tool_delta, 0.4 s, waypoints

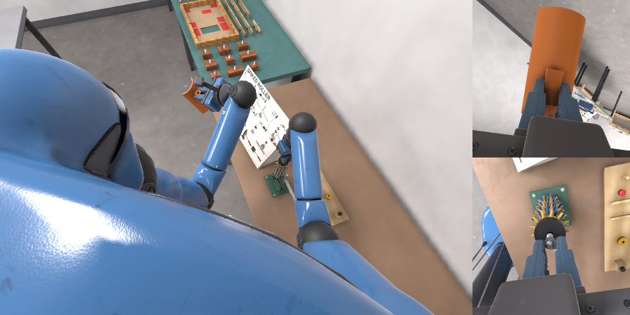R 196 723 363, 0 100 0, 95 0 33, 14. L -123 547 524, -63 56 54, -44 32 -84, 17. Base. Camera 1747, 0 89 45, 100 0 0

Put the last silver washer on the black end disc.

R499500511501500501495 L500500500500500500492 B500500500
